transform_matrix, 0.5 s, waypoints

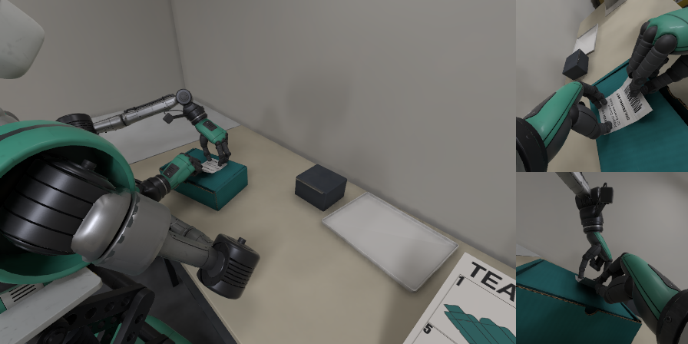R 472 -23 103, 81 -4 -58, 57 -17 81, 0, tips 16 41 123, 17 51 124, 7 45 63, -10 43 56, -22 41 51. L 555 -26 90, 1 0 -100, -3 100 0, 35, tips 14 -21 124, 24 -71 125, 6 -71 125, -10 -40 66, -21 -39 60. Base. Camera -36 -558 576, 70 43 -57, 51 -86 -2
right matrix: 0.125 0.566 0.814 0.472 0.985 -0.166 -0.036 -0.023 0.115 0.807 -0.579 0.103; gripper: 0.000; thumb: 0.016 0.041 0.123; index: 0.017 0.051 0.124; middle: 0.007 0.045 0.063; ring: -0.010 0.043 0.056; little: -0.022 0.041 0.051
left matrix: -0.999 -0.032 0.007 0.555 -0.032 0.999 -0.001 -0.026 -0.007 -0.001 -1.000 0.090; gripper: 0.035; thumb: 0.014 -0.021 0.124; index: 0.024 -0.071 0.125; middle: 0.006 -0.071 0.125; ring: -0.010 -0.040 0.066; little: -0.021 -0.039 0.060
base: 0.000 0.000 0.000

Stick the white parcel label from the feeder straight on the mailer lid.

right matrix: 0.125 0.570 0.812 0.471 0.985 -0.166 -0.035 -0.023 0.115 0.805 -0.582 0.102; thumb: 0.016 0.040 0.123; index: 0.017 0.053 0.124; ring: -0.010 0.043 0.057; little: -0.022 0.041 0.052
left matrix: -0.999 -0.032 0.002 0.555 -0.032 0.999 0.002 -0.025 -0.002 0.002 -1.000 0.075; thumb: 0.015 -0.022 0.125; middle: 0.006 -0.073 0.125
